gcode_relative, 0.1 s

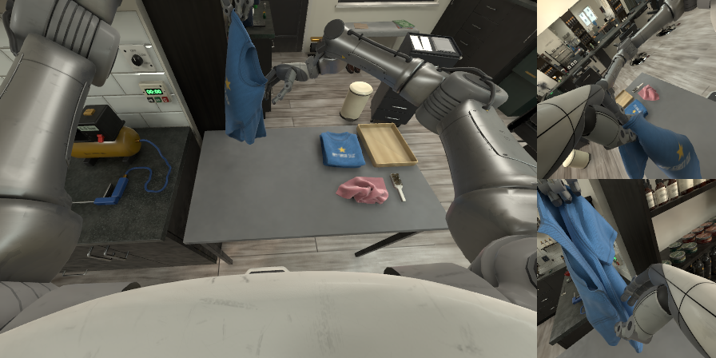R 692 -36 319, -56 61 -56, 74 68 0, 36, tips 14 25 134, 25 77 135, 7 77 135, -12 77 131. L 701 47 523, 0 0 -100, 26 97 0, 0, tips 17 -44 135, 24 -56 136, 8 -55 136, -11 -52 132. Base. Camera 128 -4 681, 54 -3 -84, -5 -100 0

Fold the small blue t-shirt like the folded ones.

T1 G91 G1 X-1.9 Y-3.1 Z-2.8 A0.7 B0.5 C-1.7 S36.5
T2 G91 G1 X-0.2 Y-0.3 Z0.1
